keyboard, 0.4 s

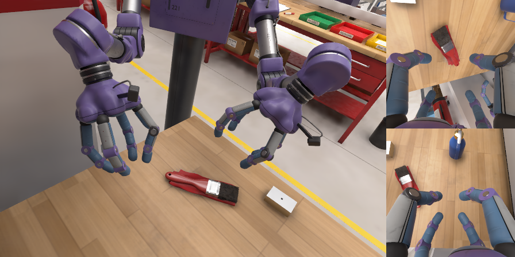R -78 433 364, 39 82 -42, -92 37 -15, 60, tips 0 -40 179, 40 0 179, 0 40 179, -40 0 179. L 194 433 463, -49 87 -8, 9 -4 -99, 120, tips 0 70 179, 70 0 179, 0 -70 179, -69 0 179. Camera 1506, 11 65 75, 99 -16 0

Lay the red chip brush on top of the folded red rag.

R> x1 L> d19 r24 w20 k7 e5 l3
